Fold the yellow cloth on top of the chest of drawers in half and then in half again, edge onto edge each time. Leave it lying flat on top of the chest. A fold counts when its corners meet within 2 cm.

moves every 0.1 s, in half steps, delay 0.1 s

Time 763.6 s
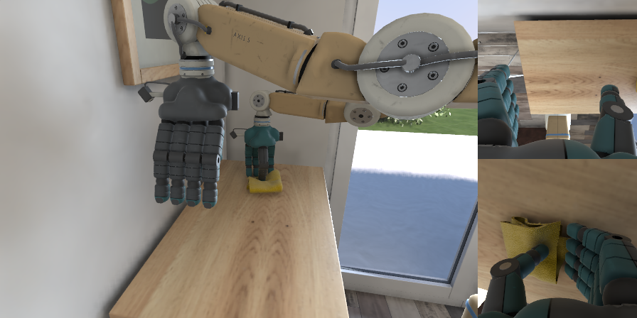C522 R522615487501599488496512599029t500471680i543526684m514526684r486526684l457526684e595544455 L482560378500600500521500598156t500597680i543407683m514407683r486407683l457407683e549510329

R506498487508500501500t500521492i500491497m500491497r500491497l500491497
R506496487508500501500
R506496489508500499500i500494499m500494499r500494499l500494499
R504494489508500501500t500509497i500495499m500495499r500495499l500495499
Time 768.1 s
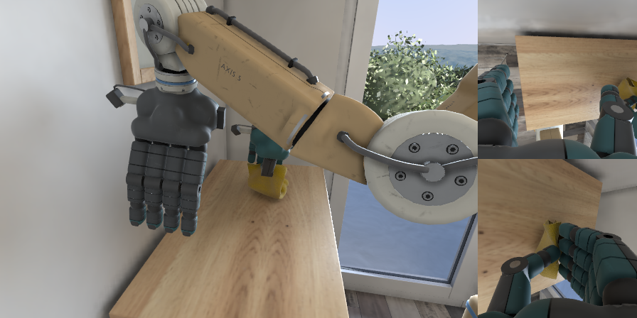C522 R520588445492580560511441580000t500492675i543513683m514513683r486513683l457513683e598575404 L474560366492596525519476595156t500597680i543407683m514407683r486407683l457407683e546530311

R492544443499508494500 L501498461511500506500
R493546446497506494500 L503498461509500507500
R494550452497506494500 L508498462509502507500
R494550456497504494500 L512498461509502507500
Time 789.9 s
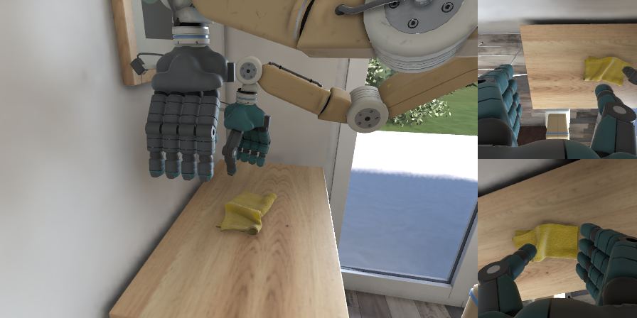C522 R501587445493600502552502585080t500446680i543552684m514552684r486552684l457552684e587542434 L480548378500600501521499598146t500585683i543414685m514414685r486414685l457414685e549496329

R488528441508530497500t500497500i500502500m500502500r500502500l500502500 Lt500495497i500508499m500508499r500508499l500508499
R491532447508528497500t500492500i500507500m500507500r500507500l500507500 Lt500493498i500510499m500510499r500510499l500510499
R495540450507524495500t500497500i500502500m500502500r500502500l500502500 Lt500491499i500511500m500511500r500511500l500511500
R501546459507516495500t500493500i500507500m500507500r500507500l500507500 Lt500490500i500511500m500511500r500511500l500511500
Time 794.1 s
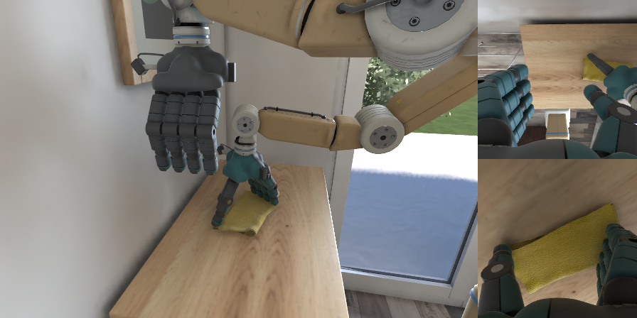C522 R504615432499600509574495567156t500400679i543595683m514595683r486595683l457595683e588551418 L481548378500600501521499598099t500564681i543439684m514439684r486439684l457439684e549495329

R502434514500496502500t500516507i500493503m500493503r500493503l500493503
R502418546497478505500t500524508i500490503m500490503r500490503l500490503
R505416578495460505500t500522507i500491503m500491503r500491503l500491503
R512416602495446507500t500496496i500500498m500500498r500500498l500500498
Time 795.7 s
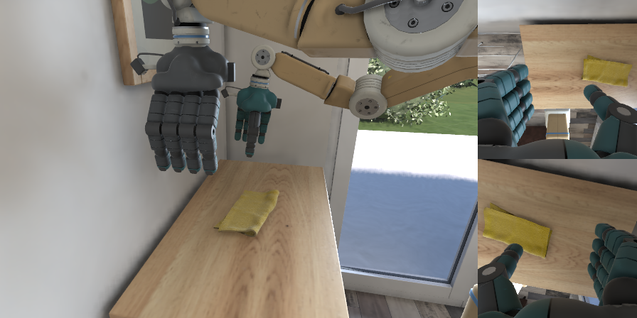C522 R510579471486599497504504600127t500422681i543576684m514576684r486576684l457576684e597537453 L480548378500600501521499598099t500564681i543439684m514439684r486439684l457439684e549496329

R477514451506508501500t500507500i500496500m500496500r500496500l500496500
R462528419510514500500t500493498i500502499m500502499r500502499l500502499
R450540397512520500500
R446548388513520502500
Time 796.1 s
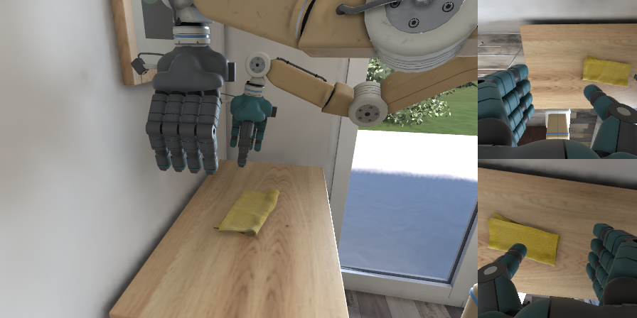C522 R503584459486599503512499599121t500427681i543573684m514573684r486573684l457573684e593541444 L481548378500600501521499598099t500564681i543439684m514439684r486439684l457439684e549496329

R451556391513518504500
R456570400511514506500
R463580417509510507500
R481582450
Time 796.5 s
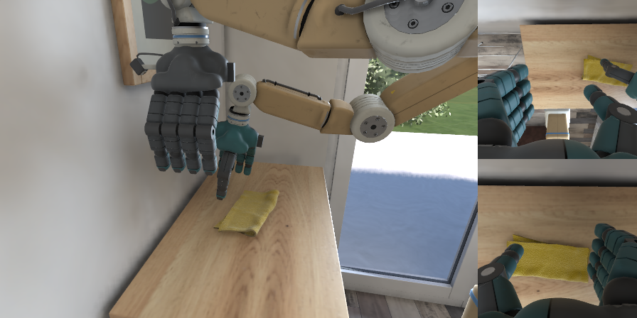C522 R492599437485598513525491597127t500422680i543575683m514575683r486575683l457575683e585545423 L480548378500600501521499598099t500564681i543439684m514439684r486439684l457439684e549496329

R495572481
R504550497
R506526501
hold
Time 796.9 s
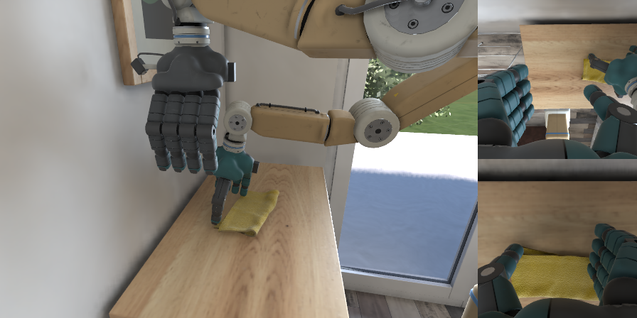C522 R490613433485598515526490596127t500422680i543575683m514575683r486575683l457575683e584546416 L481548378500600501521499598099t500564681i543439684m514439684r486439684l457439684e549496329

R506498497
hold
hold
R506502497502500500500
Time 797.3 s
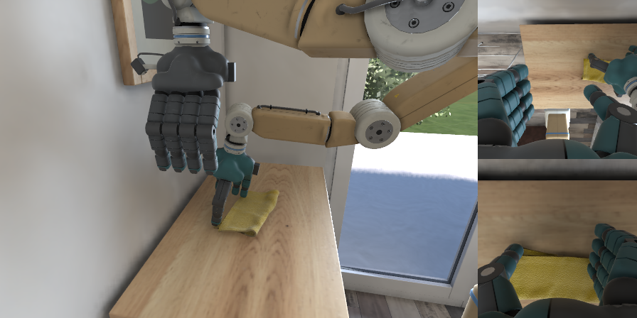C522 R490613433484598514526490596127t500422680i543575683m514575683r486575683l457575683e584547416 L481548378500600501521499598099t500564681i543439684m514439684r486439684l457439684e549496329

R506508497
R505508495
R506504497t500497500i500502500m500502500r500502500l500502500
R506504499
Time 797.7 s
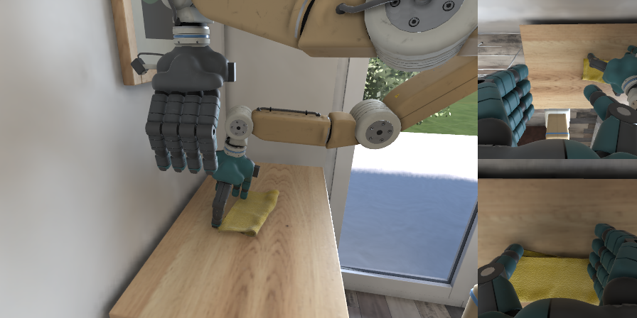C522 R490615433484598515526490596127t500422680i543575683m514575683r486575683l457575683e584547416 L481548378500600501521499598099t500564681i543439684m514439684r486439684l457439684e549496329

R506502501t500497500i500502500m500502500r500502500l500502500
R507502503t500494500i500504500m500504500r500504500l500504500
R507502503502500500500t500496500i500502500m500502500r500502500l500503500
R507502503t500492500i500505500m500505500r500505500l500506500
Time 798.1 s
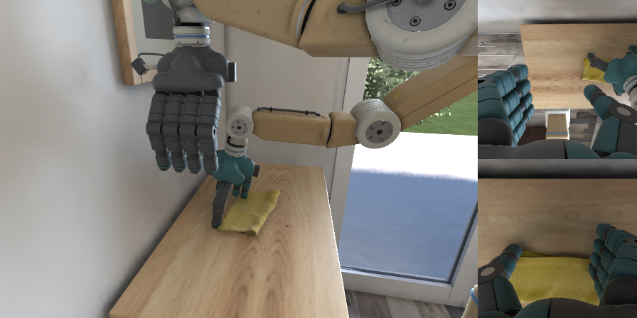C522 R490615434484598514526490596133t500419680i543578683m514578683r486578683l457578683e585547417 L481548378500600501521499598099t500564681i543439684m514439684r486439684l457439684e549495329

R507502503502500500500t500495500i500502500m500502500r500502500l500504500
R507502503t500492499i500505500m500505500r500505500l500508500
R507502503t500493499l500507500
R506502499502500500500
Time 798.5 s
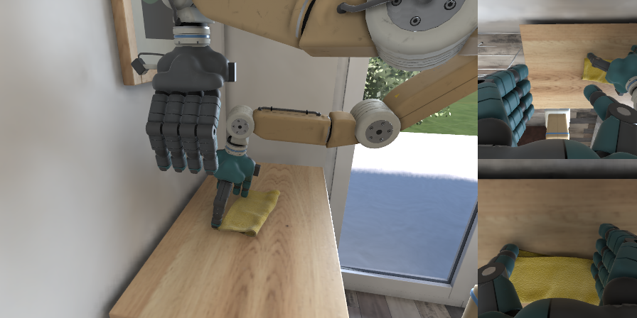C522 R491615435483598514525491596146t500412680i543584683m514584683r486584683l457584683e585547418 L481548378500600501521499598099t500564681i543439684m514439684r486439684l457439684e549495329

hold
R508500497t500498500
hold
Rt500500501l500502500
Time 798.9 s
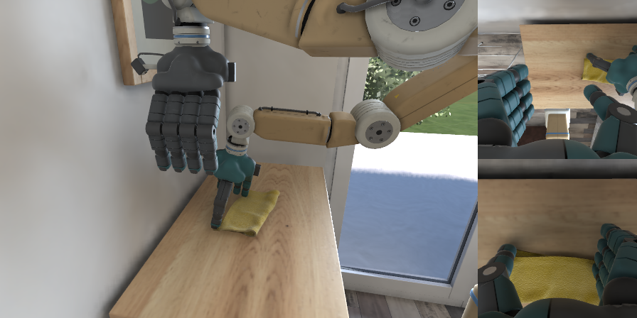C522 R491615436483598513525491596151t500408680i543586683m514586683r486586683l457586683e585548418 L481548378500600501521499598099t500564681i543439684m514439684r486439684l457439684e549495329

Rt500503501i500498500m500498500r500498500l500500501
R506502499i500499500m500499500r500499500
R507502503502500498500t500500501i500502500m500502500r500502500l500503500
R507502505t500498500i500505500m500505500r500505500l500505500
R507502507502500500500t500499500i500503500m500503500r500503500l500504500
R509500505t500496500i500505500m500505500r500505500l500506500
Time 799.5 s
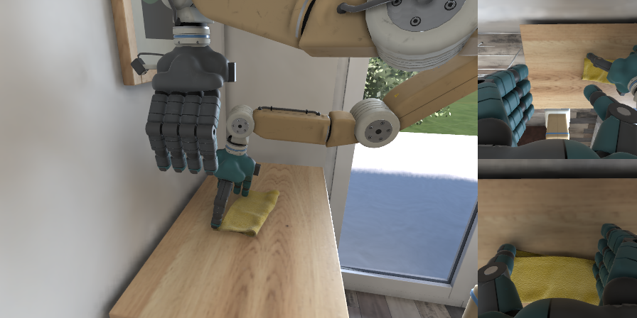C522 R491615436483598513525492596154t500407680i543588683m514588683r486588683l457588683e585547419 L481548378500600501521499598099t500564681i543439684m514439684r486439684l457439684e549495329

R509500505l500506500
hold
Rl500504500
R505492495
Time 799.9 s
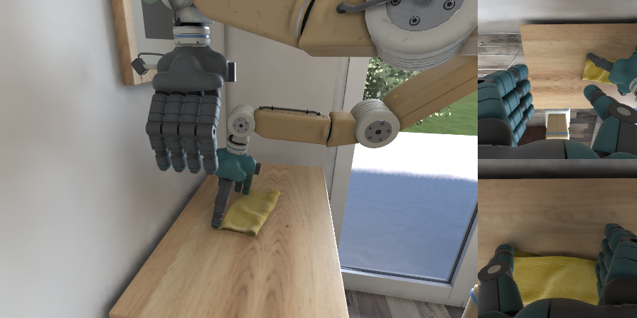C522 R491615438483598513526492596156t500403680i543593683m514593683r486593683l457593683e586548419 L481548378500600501521499598099t500564681i543439684m514439684r486439684l457439684e549495329

R505482495t500503501i500497500m500497500r500497500l500498500
R508460499502500498500t500506503i500497501m500497501r500497501l500498501
R514438508t500515506i500494502m500494502r500494502l500494502
R529422536495496495500t500524507i500491503m500491503r500491503l500491503
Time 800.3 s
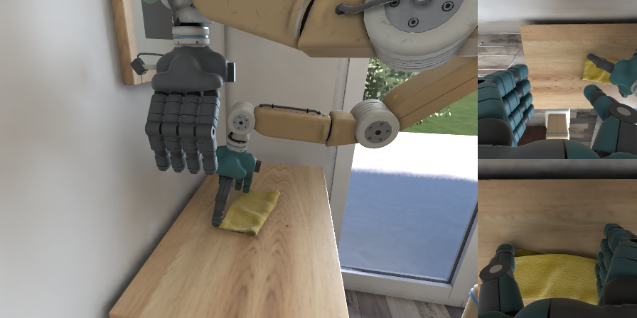C522 R492612438484598513526491596156t500405681i543591684m514591684r486591684l457591684e586548420 L480548378500600501521499598099t500564681i543439684m514439684r486439684l457439684e549496329

R545420563490492490500t500498498i500500499m500500499r500500499l500500499
R551418584488486490500t500495496i500499498m500499498r500499498l500499498
R551422593484480493500t500495495i500498498m500498498r500498498l500498498
R547420597484478499500t500504497i500492499m500492499r500492499l500492499
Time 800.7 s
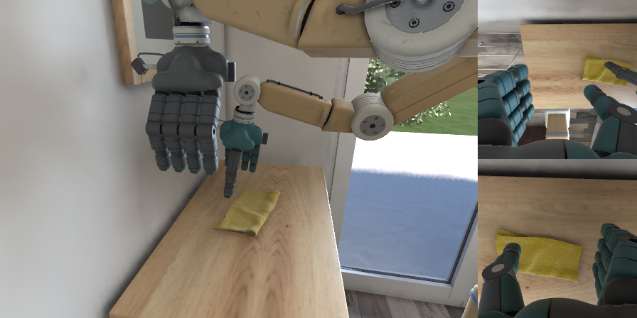C522 R499596449488599507520495598147t500414683i543587684m514587684r486587684l457587684e589545432 L481548378500600501521499598099t500564681i543439684m514439684r486439684l457439684e549496329

R542420592484478503500t500502500i500499500m500499500r500499500l500499500
R534436569489482504500t500498499i500499500m500499500r500499500l500499500
R524454543493488505500t500502499i500495500m500495500r500495500l500495500
R513476516i500495500m500495500r500495500l500495500
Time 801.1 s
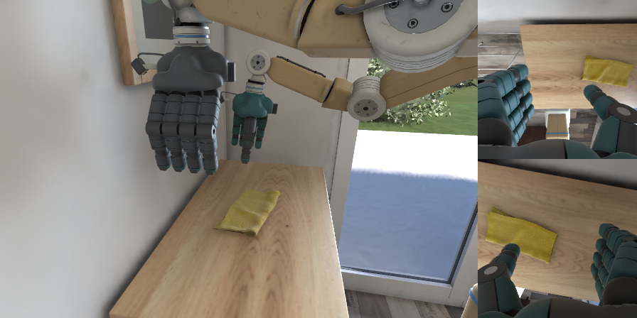C522 R507581469487599494504506600143t500414681i543583684m514583684r486583684l457583684e594537451 L481548378500600501521499598099t500564681i543439684m514439684r486439684l457439684e549496329

R505490503i500496500m500496500r500496500l500496500
Rt500504500i500497500m500497500r500497500l500497500
Rt500504500
Rt500505501
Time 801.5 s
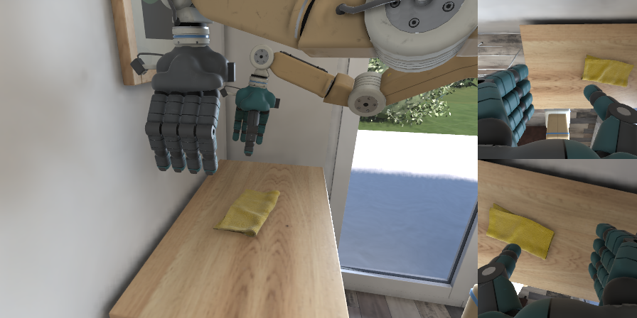C522 R508579471485599493502508600134t500418681i543577684m514577684r486577684l457577684e596535453 L480548378500600501521499598099t500564681i543439684m514439684r486439684l457439684e549496329

Rt500513502i500495501m500495501r500495501l500495501
R505500491t500500499i500499500m500499500r500499500l500499500
R501506484502504498500t500503499i500496500m500496500r500496500l500496500
R497514472501508496500
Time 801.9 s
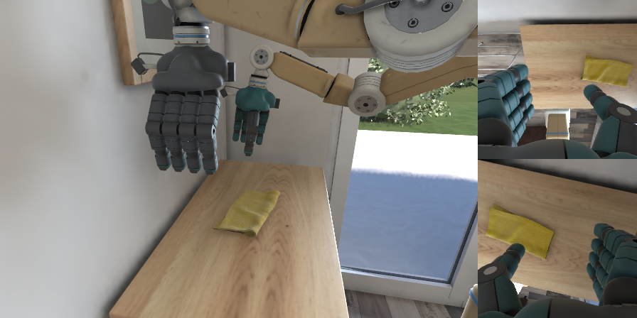C522 R509579471485599493502508600123t500425682i543574684m514574684r486574684l457574684e596536453 L481548378500600501521499598099t500564681i543439684m514439684r486439684l457439684e549496329

R496518464503510495500t500504499i500495499m500495499r500495499l500495499
R497522458503512495500
R499524458503512493500t500505500i500495500m500495500r500495500l500495500
R499524458503510493500t500505500i500495500m500495500r500495500l500495500
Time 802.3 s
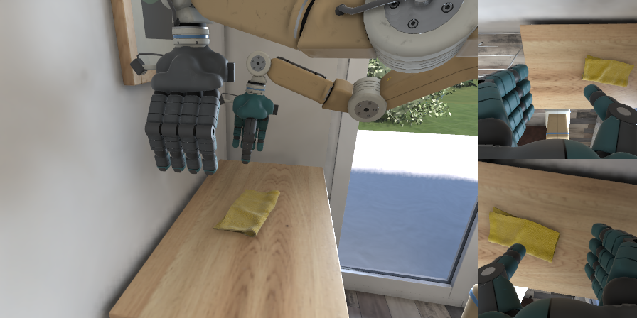C522 R507584464489599495510506599116t500427680i543569683m514569683r486569683l457569683e594539448 L480548378500600501521499598099t500564681i543439684m514439684r486439684l457439684e549496329

R498522456501510496500t500506500i500493500m500493500r500493500l500493500
R498522456501512496500t500511500i500490500m500490500r500490500l500490500
R501522457503512495500t500511500i500494500m500494500r500494500l500494500
R500520455503510495500t500511500i500495500m500495500r500495500l500495500
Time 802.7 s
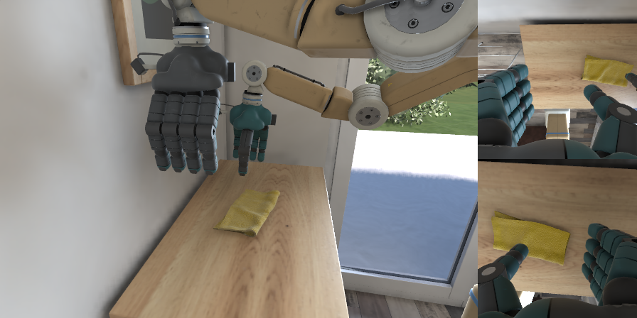C522 R506590456493600498518504598103t500433680i543562683m514562683r486562683l457562683e591542441 L480548378500600501521499598099t500564681i543439684m514439684r486439684l457439684e549496329

R502522455503508495500t500506500i500495500m500495500r500495500l500495500
R502522455503508495500t500505500i500495500m500495500r500495500l500495500
R505522457503510495500t500505500i500494500m500494500r500494500l500494500
R507522456503510495500t500505500i500495500m500495500r500495500l500495500
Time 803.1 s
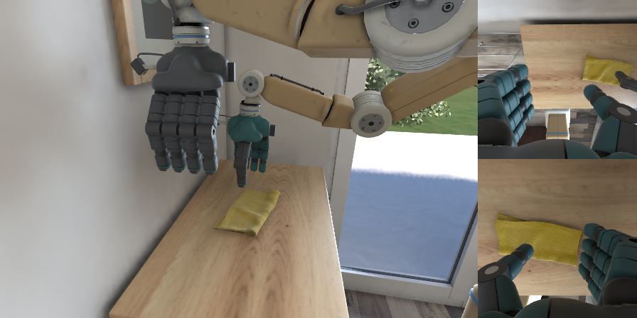C522 R506596447496600500525500597088t500442680i543555683m514555683r486555683l457555683e590546433 L480548378500600501521499598099t500564681i543439684m514439684r486439684l457439684e549496329

R507522458503508495500t500506500i500494500m500494500r500494500l500494500
R509524460503504495500t500510500i500490500m500490500r500490500l500490500
R512524465503502495500t500505500i500498500m500498500r500498500l500498500
R512528474503502495500t500501500i500499500m500499500r500499500l500499500
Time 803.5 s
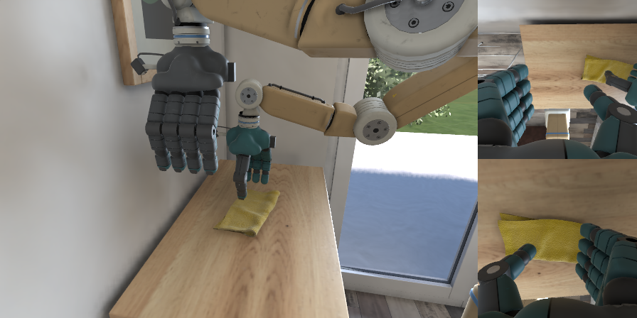C522 R507601438500600503531497595074t500448680i543548684m514548684r486548684l457548684e589549426 L481548378500600501521499598099t500564681i543439684m514439684r486439684l457439684e549496329

R508528486t500504500i500496500m500496500r500496500l500496500
R505528495t500505500
R502524500i500495500m500495500r500495500l500495500
R502518500t500505500i500495500m500495500r500495500l500495500
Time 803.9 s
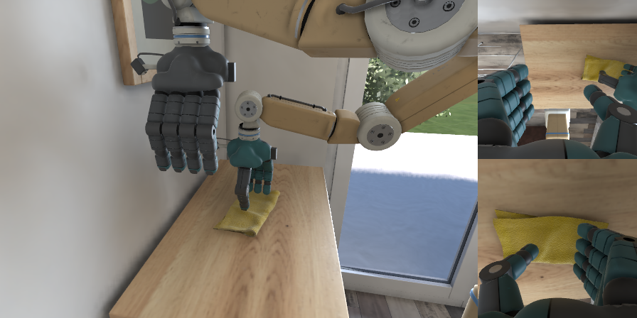C522 R508608435502600504532495595066t500452680i543544684m514544684r486544684l457544684e590551423 L481548378500600501521499598099t500564681i543439684m514439684r486439684l457439684e549496329

R502508498t500505500i500496500m500496500r500496500l500496500
R504500497t500505500i500498500m500498500r500498500l500498500
Rt500501500i500499500m500499500r500499500l500499500
R504496497t500504500i500498500m500498500r500498500l500498500
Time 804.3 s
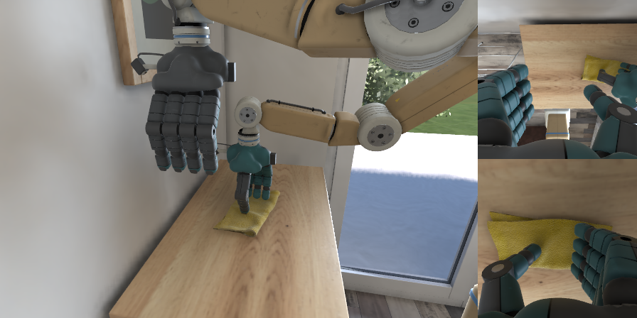C522 R508612435502600504532495595057t500457681i543540684m514540684r486540684l457540684e590551422 L481548378500600501521499598099t500564681i543439684m514439684r486439684l457439684e549496329

Rt500510498i500495499m500495499r500495499l500495499
Rt500501500i500499500m500499500r500499500l500499500
R505500495
R509508494
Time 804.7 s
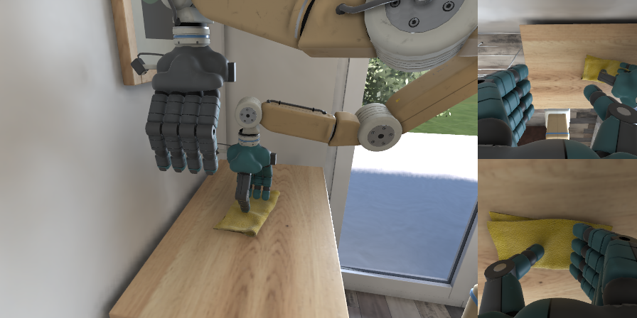C522 R508612435502600504532495595050t500461680i543537683m514537683r486537683l457537683e590551422 L481548378500600501521499598099t500564681i543439684m514439684r486439684l457439684e549496329

R509512494
R506514497
R504510497
R504506497
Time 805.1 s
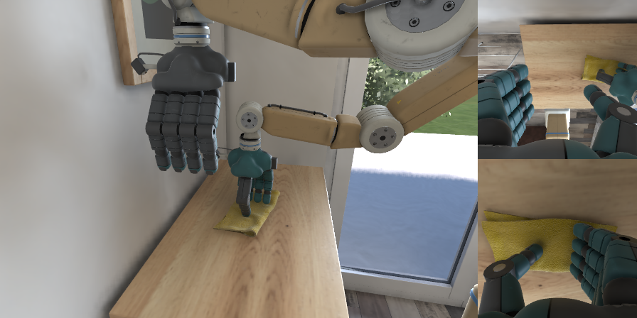C522 R509615435502600504532495595053t500459680i543538684m514538684r486538684l457538684e591552422 L481548378500600501521499598099t500564681i543439684m514439684r486439684l457439684e549496329

hold
R506504497
hold
Rt500498500
Rt500501500i500498500m500498500r500498500l500498500
Rt500504500
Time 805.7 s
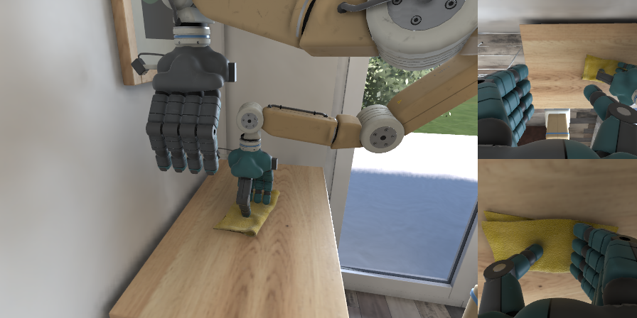C522 R509615435502600504532496595052t500460680i543538684m514538684r486538684l457538684e591552422 L481548378500600501521499598099t500564681i543439684m514439684r486439684l457439684e549495329

Rt500511498i500495499m500495499r500495499l500495499
Rt500517496i500493498m500493498r500493498l500493498
Rt500516496i500493499m500493499r500493499l500493499
Rt500517496i500492499m500492499r500492499l500492499
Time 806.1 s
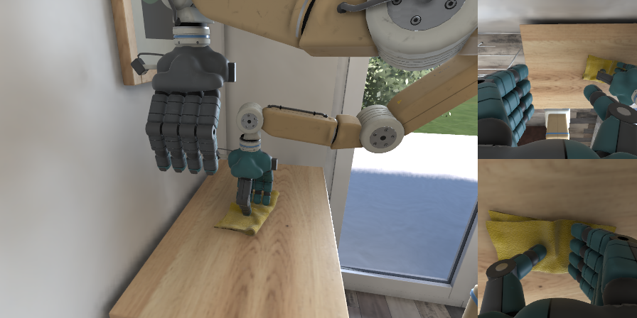C522 R509616435502600504532496595037t500469678i543532682m514532682r486532682l457532682e591552422 L481548378500600501521499598099t500564681i543439684m514439684r486439684l457439684e549495329

Rt500511498
Rt500504500i500496500m500496500r500496500l500496500
Rt500498502
hold
Rt500495503i500500501m500500501r500500501l500500501
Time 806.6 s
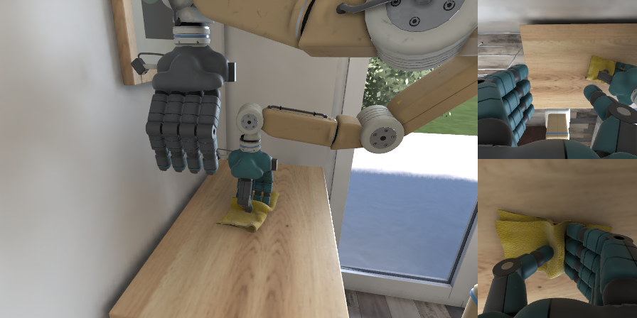C522 R509616435502600505532495595022t500478677i543526682m514526682r486526682l457526682e591552422 L481548378500600501521499598099t500564681i543439684m514439684r486439684l457439684e549496329

R503500495t500493503i500502501m500502501r500502501l500502501
Rt500490503i500503501m500503501r500503501l500503501
Rt500490503
Rt500490502i500503501m500503501r500503501l500503501
Rt500495502i500500501m500500501r500500501l500500501
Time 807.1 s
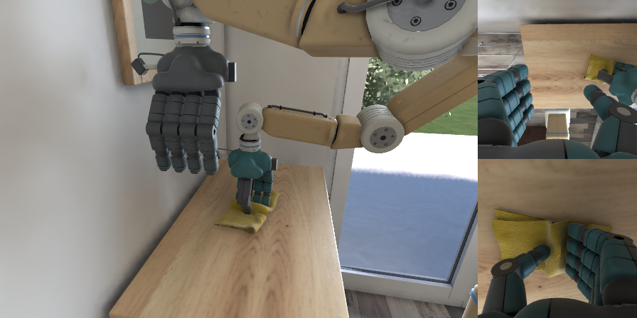C522 R509616435502600504532495595030t500473679i543528683m514528683r486528683l457528683e591552422 L481548378500600501521499598099t500564681i543439684m514439684r486439684l457439684e549495329

Rt500501500
Rt500506499i500497499m500497499r500497499l500497499
Rt500511497i500495498m500495498r500495498l500495498
Rt500512496
Rt500516494i500493498m500493498r500493498l500493498
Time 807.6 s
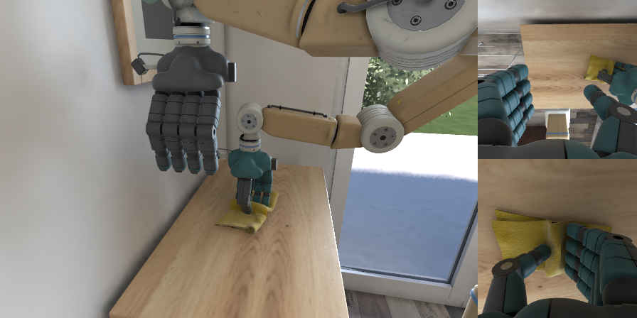C522 R509616435502600504532495595023t500477678i543526683m514526683r486526683l457526683e591552422 L481548378500600501521499598099t500564681i543439684m514439684r486439684l457439684e549495329

Rt500515494i500493498m500493498r500493498l500493498
Rt500512496i500493499m500493499r500493499l500493499
Rt500509497i500495499m500495499r500495499l500495499
Ri500495500m500495500r500495500l500495500
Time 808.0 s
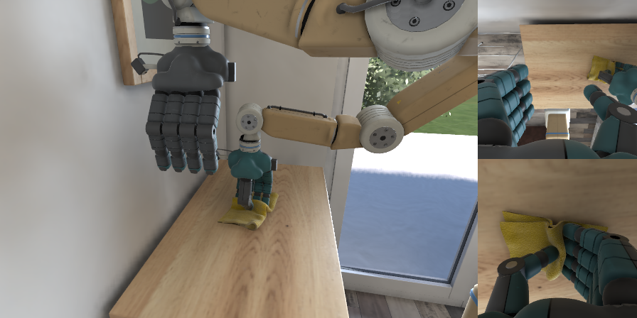C522 R509616435502600505532495595005t500489674i543520681m514520681r486520681l457520681e591552422 L481548378500600501521499598099t500564681i543439684m514439684r486439684l457439684e549495329

Rt500507498
Rt500508498i500495499m500495499r500495499l500495499
Ri500495499m500495499r500495499l500495499
Rt500509497i500495499m500495499r500495499l500495499
Ri500494499m500494499r500494499l500494499
Rt500510496
Ri500494498m500494498r500494498l500494498
Ri500494498m500493498r500493498l500494498
Rt500511496
R503498495
R503494495i500494498l500494498
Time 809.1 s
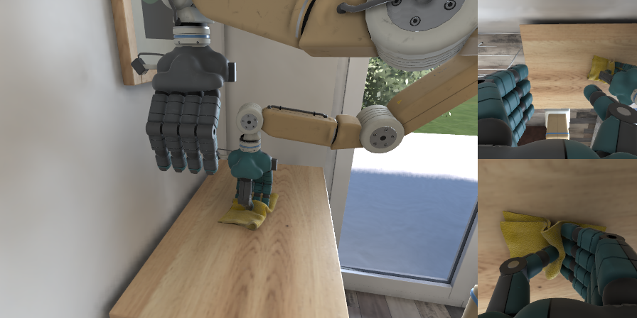C522 R509616435502600505532495595001t500490676i543517682m514517682r486517682l457517682e591552422 L481548378500600501521499598099t500564681i543439684m514439684r486439684l457439684e549495329

R503490493i500493498l500493498
R502476489496500501500t500511495
R501458484494500501500m500493498r500493498
R498446478490500504500t500512495
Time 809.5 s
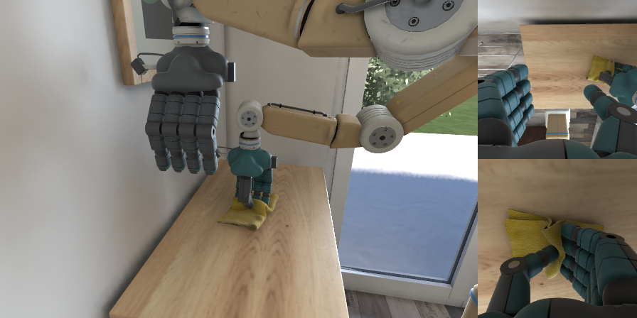C522 R509613434502600503532497595001t500490676i543516682m514516682r486516682l457516682e591552422 L480548378500600501521499598099t500564681i543439684m514439684r486439684l457439684e549495329

R497442470485500507500
R493440471477500510500i500493498m500493498r500493498l500493498
R489442473469500511500
R492442475464500512500
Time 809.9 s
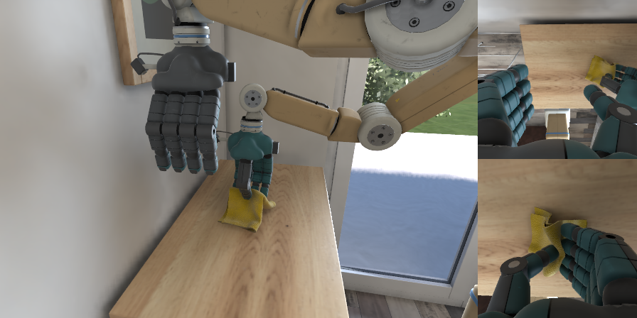C522 R507601428496599490532511594001t500489677i543516683m514516683r486516683l457516683e591551425 L481548378500600501521499598099t500564681i543439684m514439684r486439684l457439684e549496329

R496440478459500511500t500513494i500493497m500493497r500493497l500493497
R503446481457498511500
R508454486455496512500t500514494
R507466495455496512500i500493498m500493498r500493498l500493498
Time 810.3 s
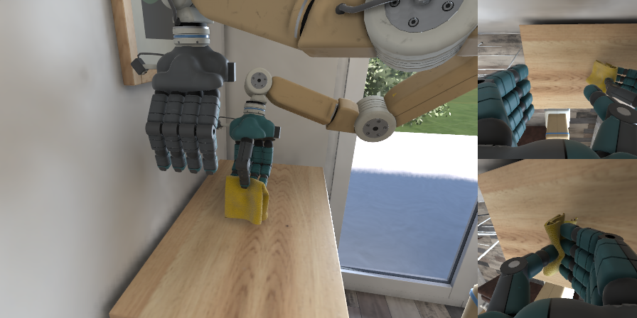C522 R506590424487592462529540587000t500489677i543515682m514515682r486515682l457515682e593549435 L481548378500600501521499598099t500564681i543439684m514439684r486439684l457439684e549496329

R505476503460500513500
R501484508468502512500
R501490508479502508500
R502492502489502504500t500515493
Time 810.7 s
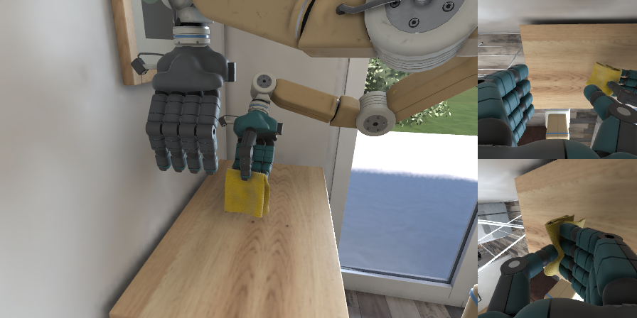C522 R506586424481577439524564573000t500488678i543514682m514514682r486515682l457514682e599547444 L481548378500600501521499598099t500564681i543439684m514439684r486439684l457439684e549496329

hold
hold
R502496498
hold
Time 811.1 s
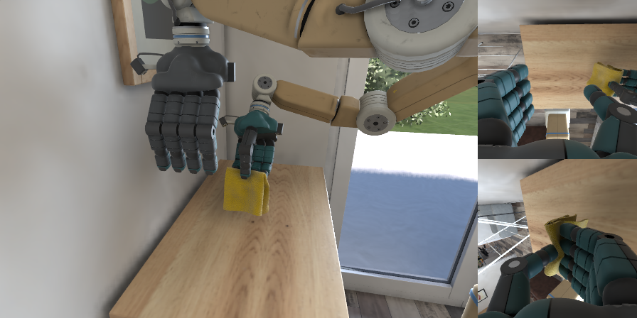C522 R506586424479575437524566571000t500488678i543514682m514514682r486514683l457514682e600547445 L480548378500600501521499598099t500564681i543439684m514439684r486439684l457439684e549496329

hold
R504496497
hold
hold
